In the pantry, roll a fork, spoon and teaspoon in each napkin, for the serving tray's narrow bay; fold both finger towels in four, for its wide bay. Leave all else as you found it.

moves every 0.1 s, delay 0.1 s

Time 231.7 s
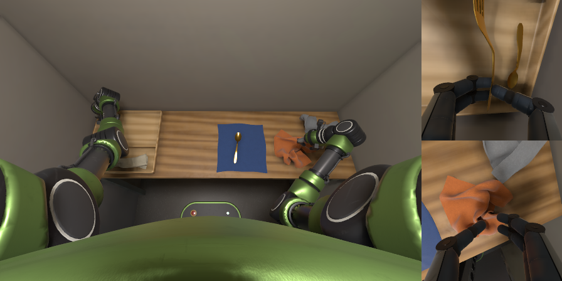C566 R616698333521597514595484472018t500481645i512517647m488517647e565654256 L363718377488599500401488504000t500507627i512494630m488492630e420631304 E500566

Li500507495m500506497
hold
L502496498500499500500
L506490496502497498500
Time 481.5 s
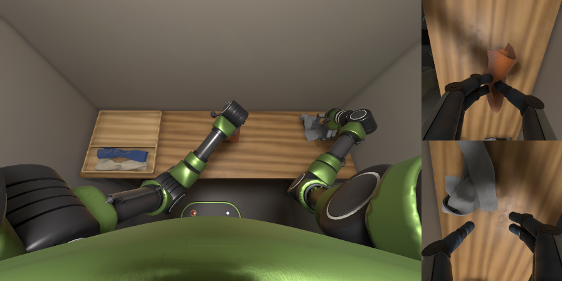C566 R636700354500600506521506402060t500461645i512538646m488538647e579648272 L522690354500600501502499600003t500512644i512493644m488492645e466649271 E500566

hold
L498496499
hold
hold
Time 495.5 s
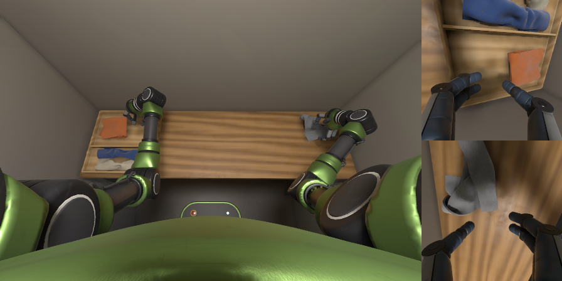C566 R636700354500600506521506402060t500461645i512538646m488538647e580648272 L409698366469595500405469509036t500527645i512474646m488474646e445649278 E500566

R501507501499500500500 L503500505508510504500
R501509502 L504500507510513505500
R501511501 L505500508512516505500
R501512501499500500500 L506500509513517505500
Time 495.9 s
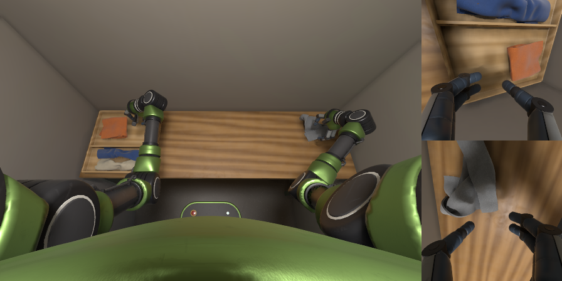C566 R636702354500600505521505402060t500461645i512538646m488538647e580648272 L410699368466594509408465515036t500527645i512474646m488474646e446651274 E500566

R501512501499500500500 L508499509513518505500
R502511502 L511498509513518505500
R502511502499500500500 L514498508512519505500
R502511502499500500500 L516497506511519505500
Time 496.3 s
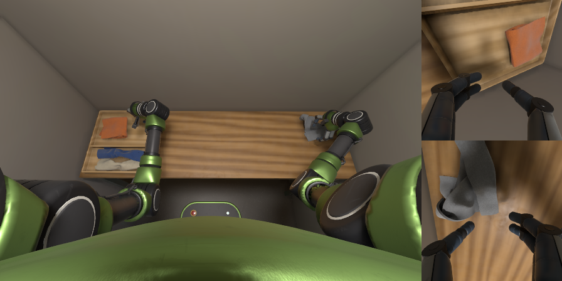C566 R637706355499600504521504402060t500461645i512538646m488538647e581647274 L412698372464589528414457527036t500527645i512474646m488474646e446653265 E500566

R502511502 L519496504511519504500
R502512501499500500500 L521494503511519503500
R502512501 L523493501511520503500
R502511501499500499500 L525493500510520503500
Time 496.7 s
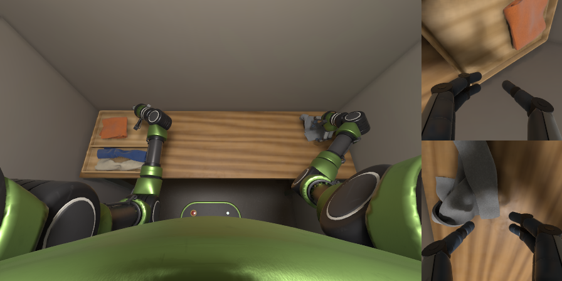C566 R638710356499600503521503402060t500461645i512538646m488538647e583646275 L418697374467583545423449538036t500527645i512474646m488474646e446654256 E500566

R502511501499500499500 L527492498510520502500
R502510501 L529492497509521502500
R501511501499500500500 L531491494509521501500
R501511501 L532491492508521501500
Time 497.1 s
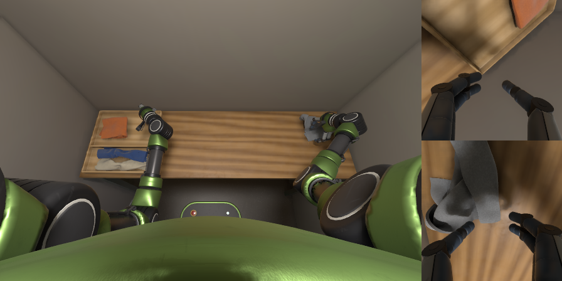C566 R639714357500600502521502402060t500461645i512538646m488538647e584645277 L426695375476577559433443548036t500527645i512474646m488474646e446654247 E500566

R500511500 L533492489508521501500
R500511500 L533492487507521501500
R500511500 L535493484506522501500
R500512500 L536493482506521500500
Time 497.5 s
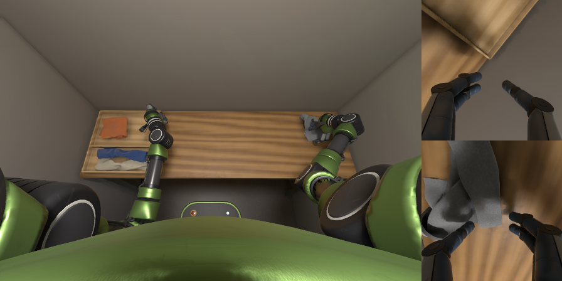C566 R639718357499600501521501402060t500461645i512538646m488538647e585644278 L437692373490571569446437557036t500527645i512474646m488474646e445654238 E500566

R500510500 L533494483505519500500
R499508500 L527495485504515500500
R499504499 L517496490502510500500
hold
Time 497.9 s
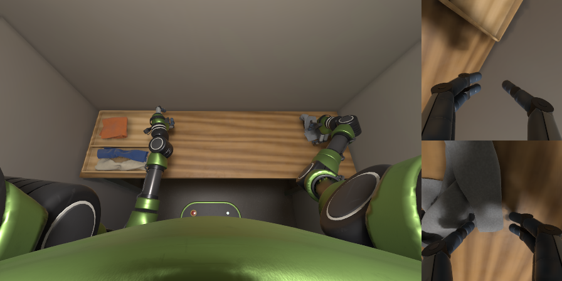C566 R639722357499600501521501402060t500461645i512538646m488538647e586644280 L448690368504567574459434563036t500527645i512474646m488474646e444653230 E500566

hold
hold
hold
hold
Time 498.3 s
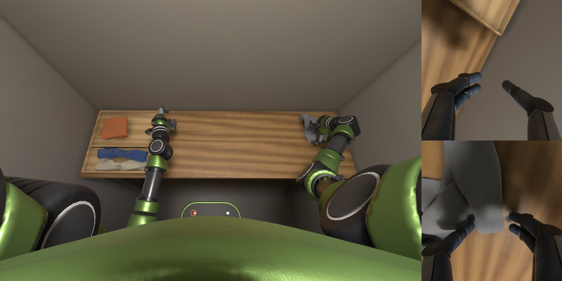C566 R639722357500600501521501402060t500461645i512538646m488538647e586644280 L451690367508567574462433564036t500527645i512474646m488474646e444652229 E500566

R499499499
hold
L498500499
hold
hold
L499499499
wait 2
R499504500
R499508500
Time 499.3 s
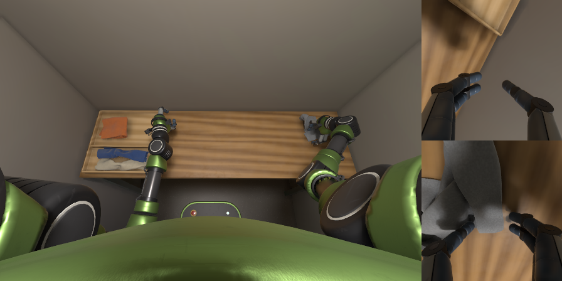C566 R639722357500600501521501402060t500461645i512538646m488538647e586644280 L450689367508567574462433564036t500527645i512474646m488474646e444652229 E500566

R499508500
hold
hold
hold
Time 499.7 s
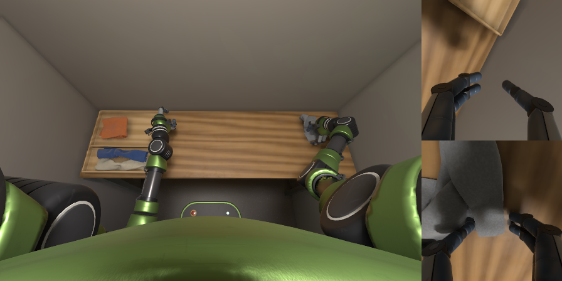C566 R639725358499600501521501402059t500461645i512538646m488538647e587643280 L451689367508567574462433564036t500527645i512474646m488474646e444652229 E500566

hold
R499500499
R499501499
hold
R499501499
hold
R499501499
hold
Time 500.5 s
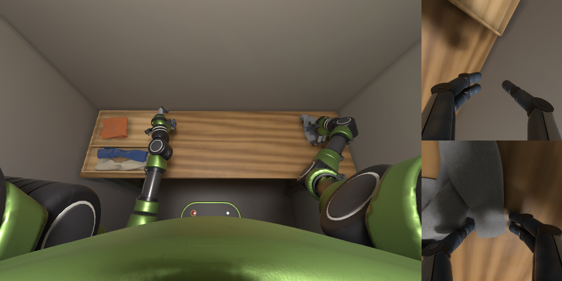C566 R639725358500600501521502402059t500461645i512538646m488538647e587643280 L451689367508567574462433564036t500527645i512474646m488474646e444652229 E500566

hold
Rt500505500i500495500m500495500
hold
Rm500495500
Rt500505500i500495500m500495500
R500501498t500505500i500495500m500495500
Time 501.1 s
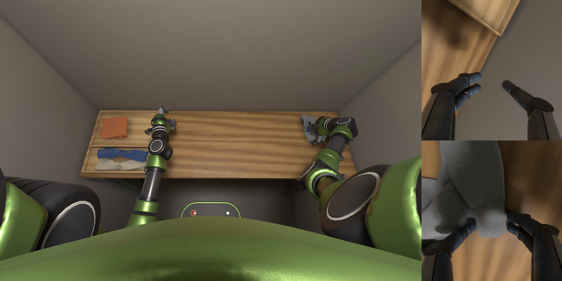C566 R639725358500600502521502402052t500464645i512534646m488534647e587643280 L451690367508567574462433564036t500527645i512474646m488474646e444652229 E500566

R500502498m500495500
Rt500505500i500496500m500495500
Ri500495500m500495500
Rt500504500m500495500
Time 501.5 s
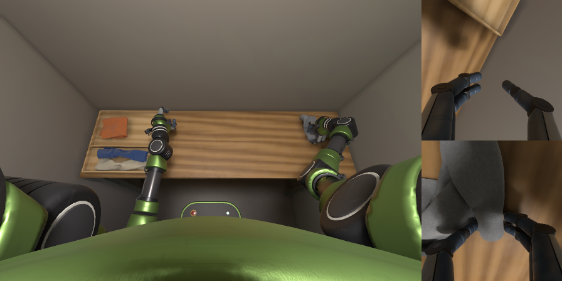C566 R639725358500600502521502402044t500467645i512529646m488528647e587643281 L451689367508567574462433564036t500527645i512474646m488474646e444652229 E500566

Rt500504500i500496500m500495500
Rt500504500i500496500m500495500
Rt500504500i500496500m500495500
Rt500504500i500496500m500495500
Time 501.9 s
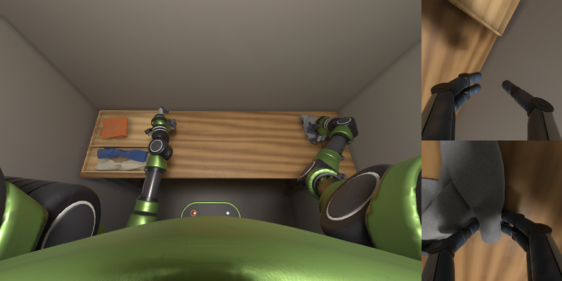C566 R640725358500600502521502402036t500470645i512524646m488523647e587643281 L451690367508567574462433564036t500527645i512474646m488474646e444652229 E500566

Rt500504500i500496500m500495500
Rt500504500i500496500m500495500
Rt500499500i500496500m500495500
Ri500496500m500495500
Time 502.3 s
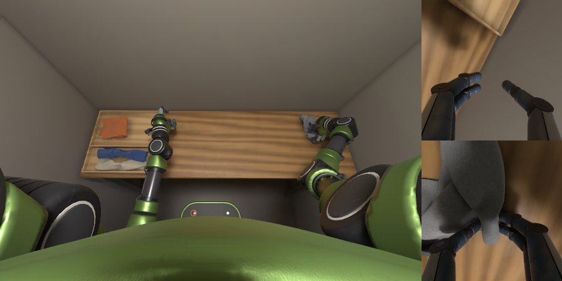C566 R640725358500600502521502402028t500473645i512520646m488517647e587643281 L451689367508567574462433564036t500527645i512474646m488474646e444652229 E500566

Ri500496500m500495500
Ri500496501m500495500
R498502498i500496500m500495500
Ri500495500m500494500
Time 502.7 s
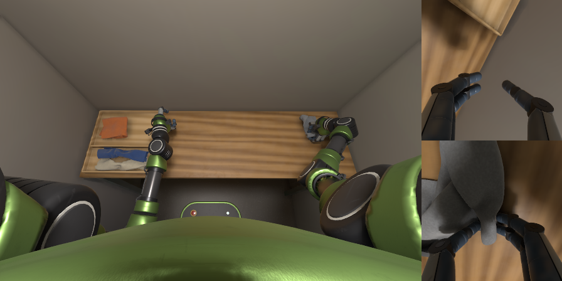C566 R640725358500600502521502402024t500472645i512515647m488512647e587643281 L451689367508567574462433564036t500527645i512474646m488474646e444652229 E500566

Ri500494500m500494500
Ri500495500m500494500
Ri500495500m500494500
Ri500494500m500494500
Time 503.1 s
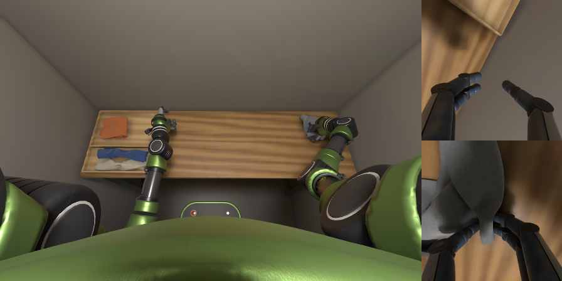C566 R640725358500600502521502402019t500472645i512510647m488506647e587643281 L451689367508567574462433564036t500527645i512474646m488474646e444652229 E500566

Ri500494500m500495499
Ri500494500
Ri500499499
Rt500504500i500497498m500496498
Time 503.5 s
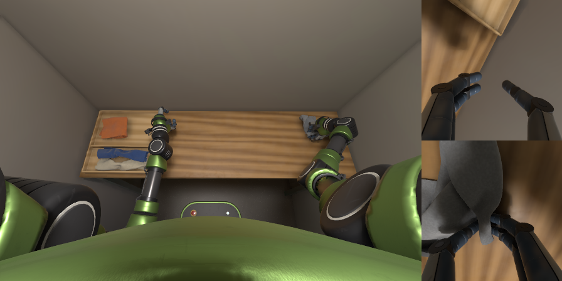C566 R640725358500600502521502402013t500472645i512504647m488501647e587643281 L451689367508567574462433564036t500527645i512474646m488474646e444652229 E500566

Rt500507499i500496497m500494497
Rt500507499i500495498m500494497
hold
hold
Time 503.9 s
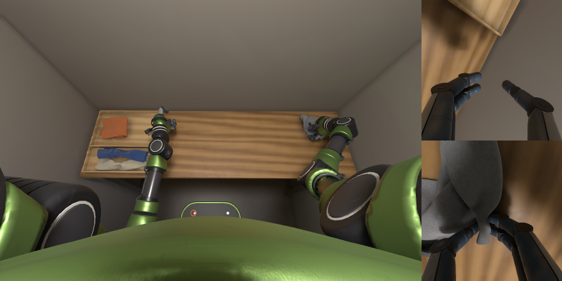C566 R639725358500600502521502402008t500475645i512501645m488499646e587643281 L451690367508567574462433564036t500527645i512474646m488474646e444652229 E500566

Rt500506499
Rt500513496i500492496m500490495
Rt500522492i500485492m500484491
R499500498t500526489i500482489m500480488
R499498498i500483490
R499495498
R499491499
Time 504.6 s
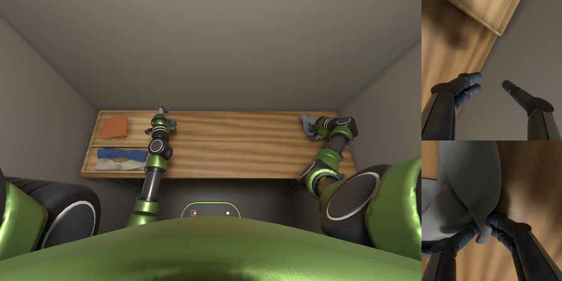C566 R639725358500600501521501402004t500477644i512499645m488498645e587643280 L451689367508567574462433564036t500527645i512474646m488474646e444652229 E500566

R500487499
R500483500
R499479500
R499475500
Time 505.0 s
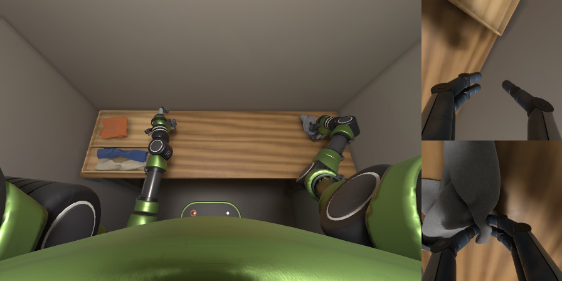C566 R639722358500600501521501402004t500477644i512499645m488498645e586644280 L450689367508567574462433564036t500527645i512474646m488474646e444652229 E500566

R497472500
R495472499500499501500
R492472497501498502500
R488467496503497503500
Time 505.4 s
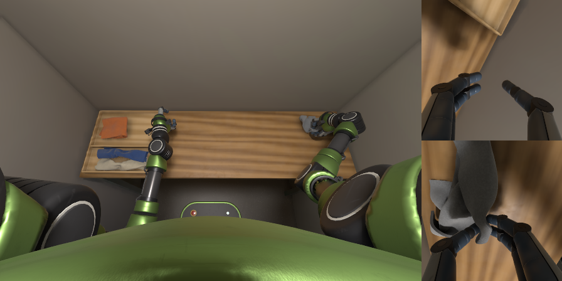C566 R639714358500600501521501402004t500477644i512499645m488498645e585645278 L450689367508567574462433564036t500527645i512474646m488474646e444652229 E500566

R484461495504497504500
R482456494505496505500
R481454494505496505500
R480454494505495505500
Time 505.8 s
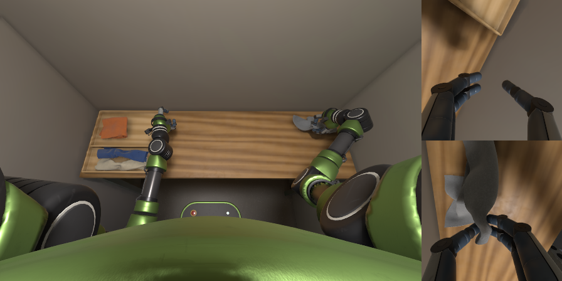C566 R635703357496600505524506403004t500477644i512499645m488498645e582647275 L450689367508567574462433564036t500527645i512474646m488474646e444652229 E500566

R480455494505495505500
R479455494505495505500
R477456494505495506500
R474457495506495506500
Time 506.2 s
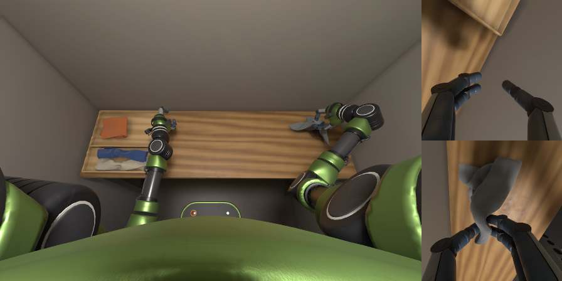C566 R629689356490599510529512405004t500477644i512499644m488497645e580648272 L451689367508567574462433564036t500527645i512474646m488474646e444652229 E500566

R470459496507494506500
R467463496508494506500m500482489
R466467497508494505500
R474476497506496504500
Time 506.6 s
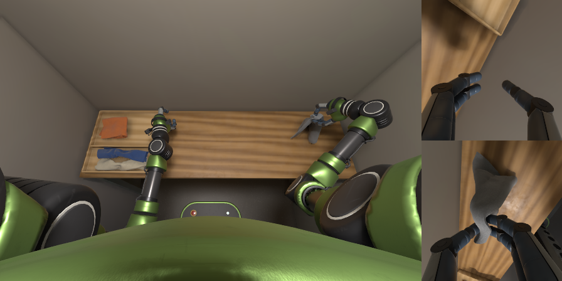C566 R620676355484597516533521408003t500477644i512499644m488497645e577649270 L450689367508567574462433564036t500527645i512474646m488474646e444652229 E500566

hold
hold
hold
hold
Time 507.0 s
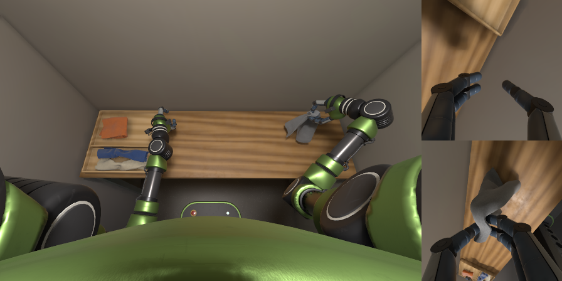C566 R614671354480596521536527410003t500477644i512498644m488497645e575650268 L451689367508567574462433564036t500527645i512474646m488474646e444652229 E500566

hold
R498497499500499501500
R488489499503498502500
R476480499505496503500
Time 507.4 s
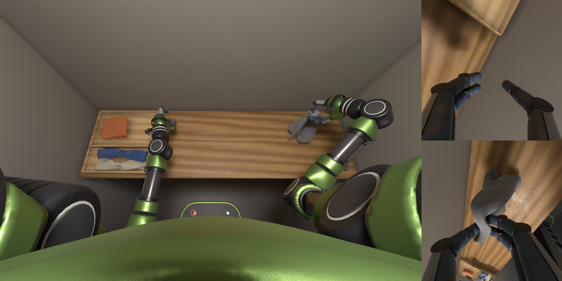C566 R614671354480596520536527410003t500477644i512498644m488497645e575650268 L450689367508567574462433564036t500527645i512474646m488474646e444652229 E500566

R466473498508495504500
R462469497508494505500
R461469495509494505500
R461469495509493506500
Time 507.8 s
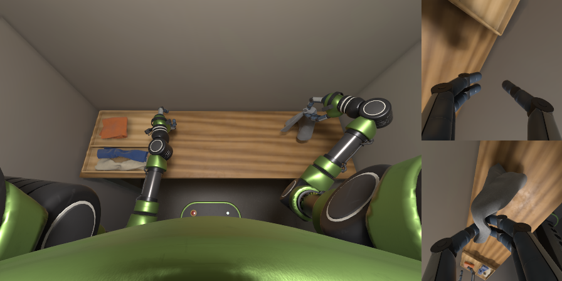C566 R605664354475593525538534414003t500477644i512498644m488497645e573651266 L450689367508567574462433564036t500527645i512474646m488474646e444652229 E500566

R461470494509493506500
R460471495509493506500
R459472495508494505500
R458474496508494506500
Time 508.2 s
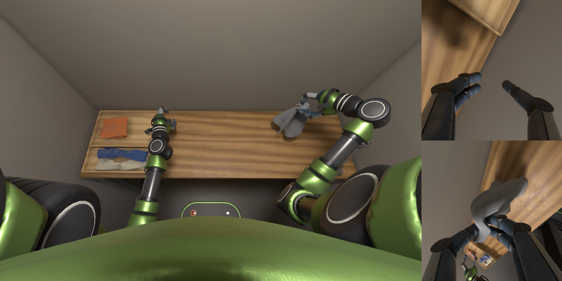C566 R593654353468589532542544421003t500477644i512498644m488497644e569652263 L451689367508567574462433564036t500527645i512474646m488474646e444652229 E500566

R456476496508494506500
R455479496508494506500
R454482495508494505500
R453485495508494505500
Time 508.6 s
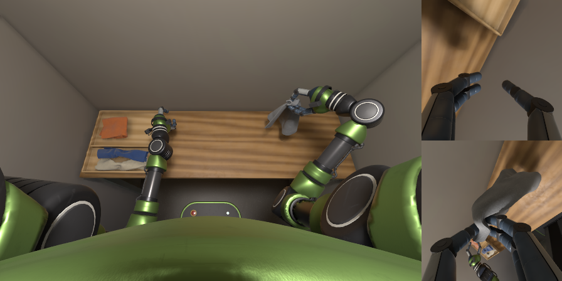C566 R580647353461584537544553427003t500477644i512498644m488496644e565653260 L451690367508567574462433564036t500527645i512474646m488474646e444652229 E500566

R451486495508494505500
R450487496508494506500
R450487497508494506500
R450488498508494505500
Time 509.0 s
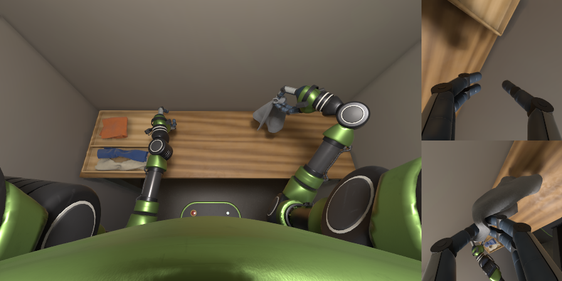C566 R565642352454579541546561435003t500477644i512498643m488496644e560654255 L451689367508567574462433564036t500527645i512474646m488474646e444652229 E500566

R451488497508494505500
R452489497508494505500
R453489496508494505500
R455489496507494505500
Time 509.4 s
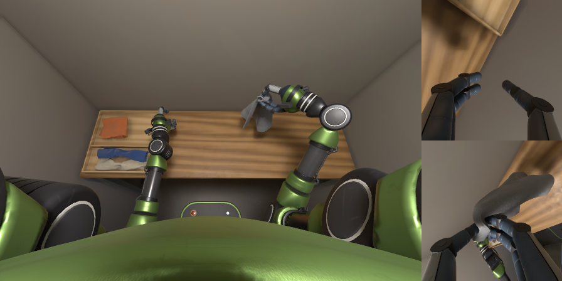C566 R549639351448573544546568443002t500477644i512497643m488496644e557654249 L451690367508567574462433564036t500527645i512474646m488474646e444652229 E500566

R461490496506495505500
R469492496505496504500
R480495497
hold
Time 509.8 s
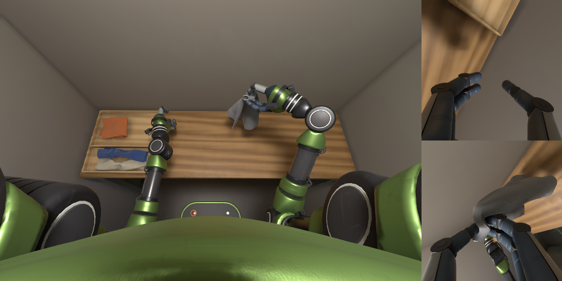C566 R536636351442567546546574450002t500477644i512497643m488496644e556654245 L451690367508567574462433564036t500527645i512474646m488474646e444652229 E500566

R496498498
R499499498501500501500
hold
hold
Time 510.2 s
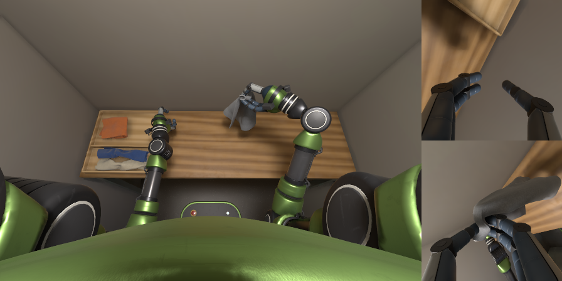C566 R534635350441566546545575452002t500477644i512497643m488496644e555654244 L451690367508567574462433564036t500527645i512474646m488474646e444652229 E500566

hold
hold
hold
hold
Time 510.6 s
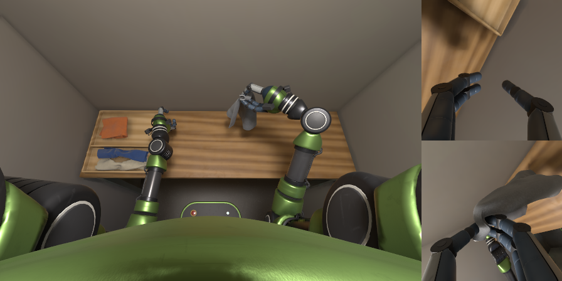C566 R533635350440565547545575452002t500477644i512497643m488496644e555654244 L451690367508567574462433564036t500527645i512474646m488474646e444652229 E500566

hold
hold
hold
hold
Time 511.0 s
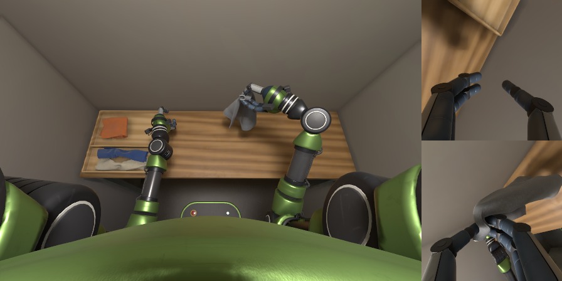C566 R534635350440565547545575452002t500477644i512497643m488496644e555654244 L451690367508567574462433564036t500527645i512474646m488474646e444652229 E500566

hold
hold
hold
hold
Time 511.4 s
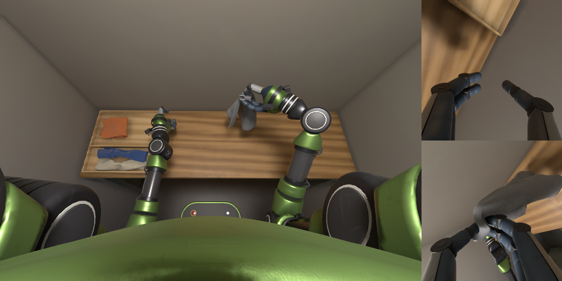C566 R534635350440565547545575452002t500477644i512497643m488496644e555654244 L451690367508567574462433564036t500527645i512474646m488474646e444652229 E500566

hold
hold
hold
hold
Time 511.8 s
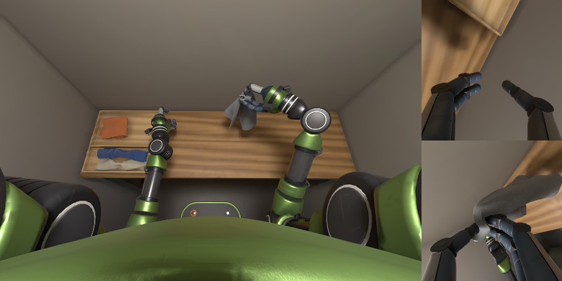C566 R534635350440565547545575452002t500477644i512497643m488496644e555654244 L451690367508567574462433564036t500527645i512474646m488474646e444652229 E500566

hold
hold
hold
hold
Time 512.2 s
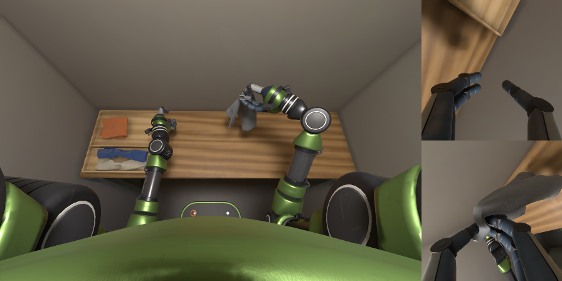C566 R534635350440565547545575452002t500477644i512497643m488496644e555654244 L451690367508567574462433564036t500527645i512474646m488474646e444652229 E500566

hold
hold
hold
hold
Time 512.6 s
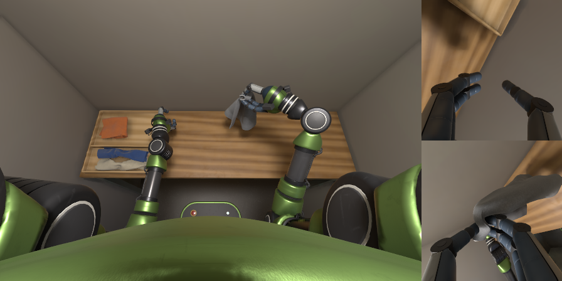C566 R534635350440565547545575452002t500477644i512497643m488496644e555654244 L451690367508567574462433564036t500527645i512474646m488474646e444652229 E500566

hold
hold
hold
hold
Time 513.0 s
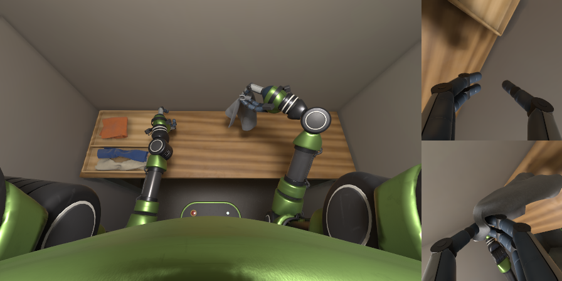C566 R534635350440565547545575452002t500477644i512497643m488496644e555654244 L451690367508567574462433564036t500527645i512474646m488474646e444652229 E500566

hold
hold
hold
hold
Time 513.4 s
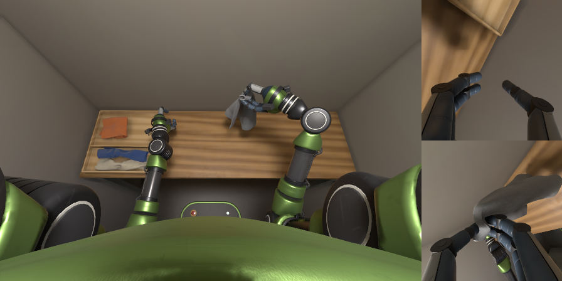C566 R534635350440565547545575452002t500477644i512497643m488496644e555654244 L451690367508567574462433564036t500527645i512474646m488474646e444652229 E500566

hold
hold
hold
hold
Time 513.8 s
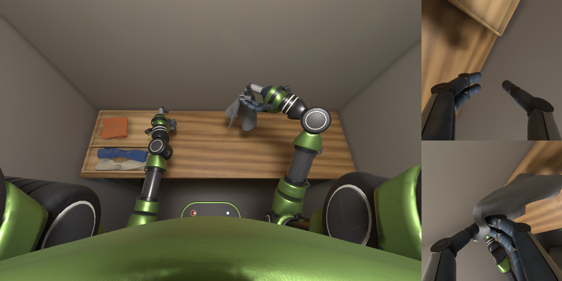C566 R534635350440565547545575452002t500477644i512497643m488496644e555654244 L451690367508567574462433564036t500527645i512474646m488474646e444652229 E500566

hold
hold
hold
hold
